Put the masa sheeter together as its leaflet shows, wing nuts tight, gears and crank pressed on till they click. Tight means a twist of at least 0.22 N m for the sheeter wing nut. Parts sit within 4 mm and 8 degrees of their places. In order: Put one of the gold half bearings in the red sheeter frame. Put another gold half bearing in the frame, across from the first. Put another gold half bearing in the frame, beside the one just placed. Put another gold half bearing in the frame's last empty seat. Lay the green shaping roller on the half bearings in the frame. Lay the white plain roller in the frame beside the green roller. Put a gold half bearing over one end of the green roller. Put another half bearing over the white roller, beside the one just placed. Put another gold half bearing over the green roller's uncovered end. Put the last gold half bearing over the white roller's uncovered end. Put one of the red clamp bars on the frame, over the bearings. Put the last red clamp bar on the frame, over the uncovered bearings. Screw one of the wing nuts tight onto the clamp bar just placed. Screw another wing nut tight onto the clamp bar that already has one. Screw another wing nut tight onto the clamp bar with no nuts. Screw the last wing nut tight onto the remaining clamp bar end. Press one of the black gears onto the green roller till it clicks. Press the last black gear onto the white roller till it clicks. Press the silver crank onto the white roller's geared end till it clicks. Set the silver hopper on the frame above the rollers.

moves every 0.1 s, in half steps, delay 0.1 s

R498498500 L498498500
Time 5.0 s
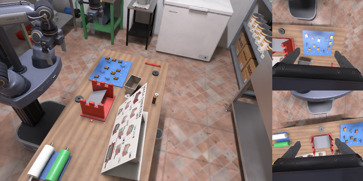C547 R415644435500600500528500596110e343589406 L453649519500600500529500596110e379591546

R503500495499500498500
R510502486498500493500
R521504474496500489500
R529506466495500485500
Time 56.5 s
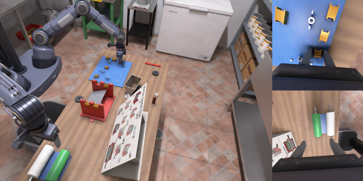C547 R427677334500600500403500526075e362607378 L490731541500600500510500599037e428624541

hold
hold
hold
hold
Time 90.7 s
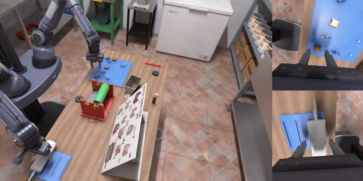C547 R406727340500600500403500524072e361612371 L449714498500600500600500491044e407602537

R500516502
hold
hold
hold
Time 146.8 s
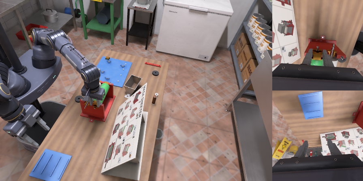C547 R423666335540591488528500596061e356592405 L462700403500600500403500525031e409637462

L499500504500500500514
L499500504500500500506
hold
hold
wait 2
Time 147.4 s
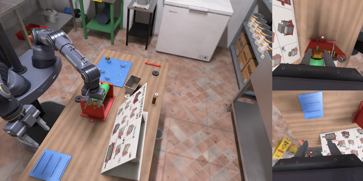C547 R423666335540591488528500596061e356592405 L462700403500600500403500525037e409637462

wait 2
L499488504
L499474506500500500508
L498462516
L499460531
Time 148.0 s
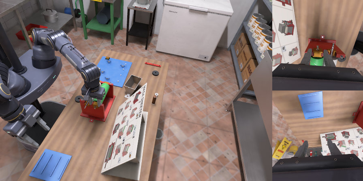C547 R423666335540591488528500596061e356592405 L462697404499600500403499525037e409635463

L503460554
L502472562
L502484570
L499494574
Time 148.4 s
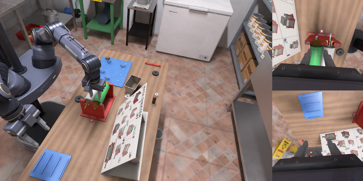C547 R423666336540591488528500596061e356592405 L462690415500600500403500525037e407621471

L496496577
L495496579
L496498577
L496500577
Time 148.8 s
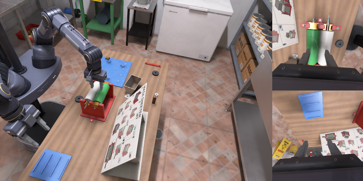C547 R423666336540591488528500596061e356592405 L462690431500600500403500525045e404610482

L496500577
L498498578
L499498580
L498498578
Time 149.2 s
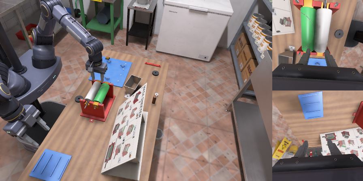C547 R423666335540591488528500596061e356592405 L461690447500600500403500525045e402603492

L496500577
L496500575
L498500576
L498502578
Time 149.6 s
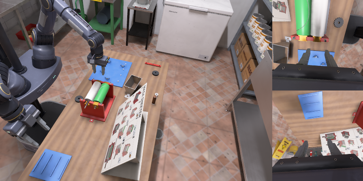C547 R423666335540591488528500596061e356592405 L461690463500600500403500525045e399598502

L496502577
L496502575
L496500575
L496500575
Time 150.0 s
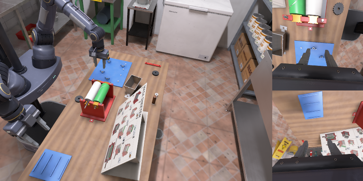C547 R423666336540591488528500596061e356592405 L460691479500600500403500525045e397595511

L496500575
L498502576
L499510572
L501518572
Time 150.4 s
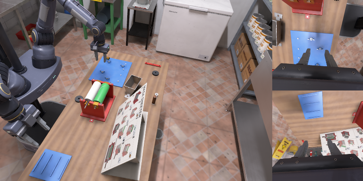C547 R423666336540591488528500596061e356592405 L460692495500600500403500525045e396594520

L502524570
L503530566
L502534568
L503534566
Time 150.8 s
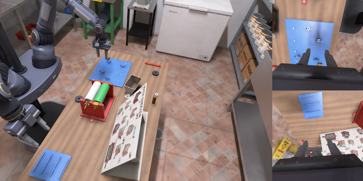C547 R423666336540591488528500596061e356592405 L460698510500600500403500525045e397595524

L502532568
L503530566
L505532567
L503534566
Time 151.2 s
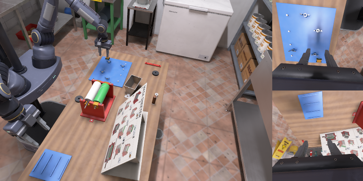C547 R423666336540591488528500596061e356592405 L461705525500600500403500525045e401597528

L503532564
L503534566
L504534563
L502538560500498500500
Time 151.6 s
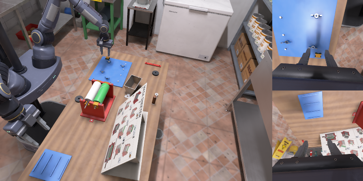C547 R423666336540591488528500596061e356592405 L462713539500600500403500525045e406601533

L502544544
L500552527
L499552512
L497548503
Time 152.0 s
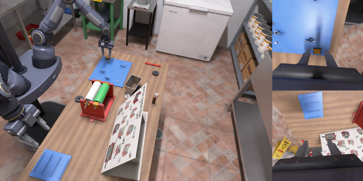C547 R423666336540591488528500596061e356592405 L462723547499600500403499524045e413606535

L498536500
L498524500
L498510501
L498502501
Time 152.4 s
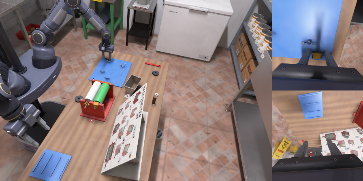C547 R423666336540591488528500596061e356592405 L462730547499600500403500524045e417609535

hold
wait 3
L499500498
hold
hold
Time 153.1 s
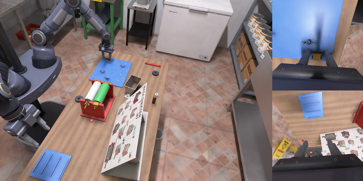C547 R423666336540591488528500596061e356592405 L463731547500600500403500524045e417609535

L498498500
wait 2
L498498501500500498494
hold
L498498500500500500500
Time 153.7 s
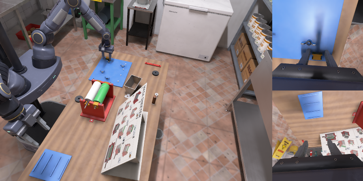C547 R423666336540591488528500596061e356592405 L462731547500600500403500524045e417609535

hold
L500500500500500500494
hold
L498498501500500500494
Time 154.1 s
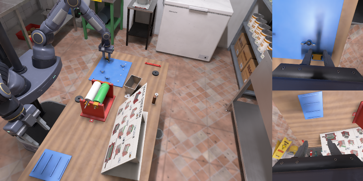C547 R423666336540591488528500596061e356592405 L463731547500600500403500524033e417609535

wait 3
L498500500500500500494
hold
hold
L498488500
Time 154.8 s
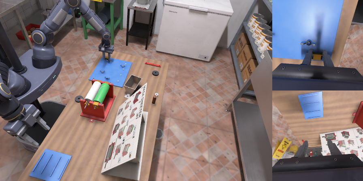C547 R423666336540591488528500596061e356592405 L462731547500600500403500524031e417609535

L498474500
L500460502
L500450500
L499444496
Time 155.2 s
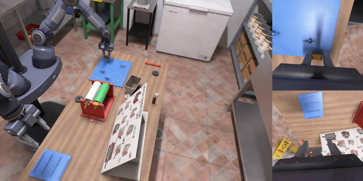C547 R423666336540591488528500596061e356592405 L463723547500600500403500524031e412605535

L498440489
L497446479
L496460464
L498470450
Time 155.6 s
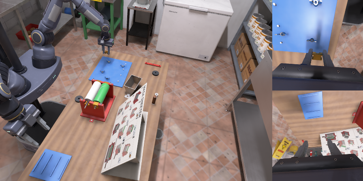C547 R423666336540591488528500596061e356592405 L462712542500600500403500524031e406600533

L500476440
L499480436
L496480437
L496478437
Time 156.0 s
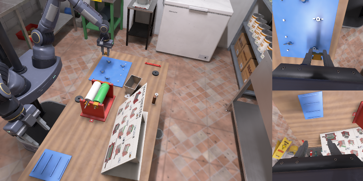C547 R423666336540591488528500596061e356592405 L462708529500600500403500524031e403598528

L499478436
L501478436
L501478436
L498480438
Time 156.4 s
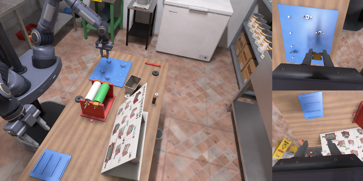C547 R423666336540591488528500596061e356592405 L463703515500600500403500524031e401597523

L498480438
L498478438
L496478437
L499478436
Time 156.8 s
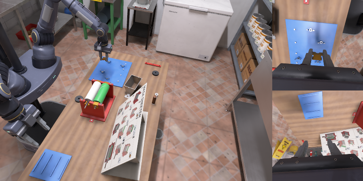C547 R423666336540591488528500596061e356592405 L463699501500600500403500524031e400596518

L499478436
L499480436
L498480438
L499480436
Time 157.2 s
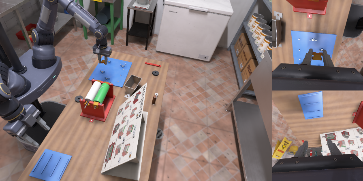C547 R423666336540591488528500596061e356592405 L463695487500600500403500524031e400597511

L496480437
L494484439
L492486438
L490490438
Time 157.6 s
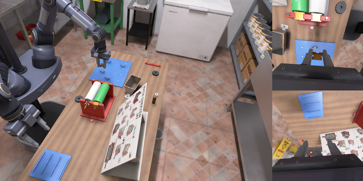C547 R423666336540591488528500596061e356592405 L462691473500600500403500524031e400598505

L487494435
L484498437
L484498437
L484498437
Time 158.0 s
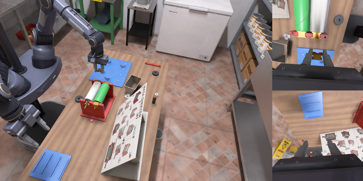C547 R423666336540591488528500596061e356592405 L460691459500600500403500524031e399600497

L484500437
L484498437
L484498437
L484498437
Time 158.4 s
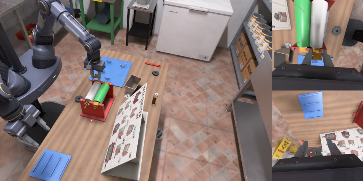C547 R423666335540591488528500596061e356592405 L457691444500600500403500524031e399603489

L483498440
L484498439
L484498437
L486498437
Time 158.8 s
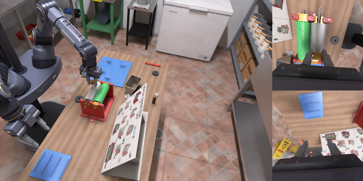C547 R423666335540591488528500596061e356592405 L454691430500600500403500524031e399608481

L484498437
L483500440
L483500440
L483502440
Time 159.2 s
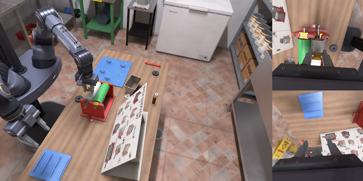C547 R423666335540591488528500596061e356592405 L451691416500600500403500524031e399614472

L486506445
L489510458
L492514473
L495516488
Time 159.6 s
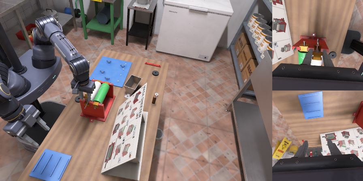C547 R423666335540591488528500596061e356592405 L449693406500600500403500524031e399621466

L499516498
L499510504
L499502504
hold
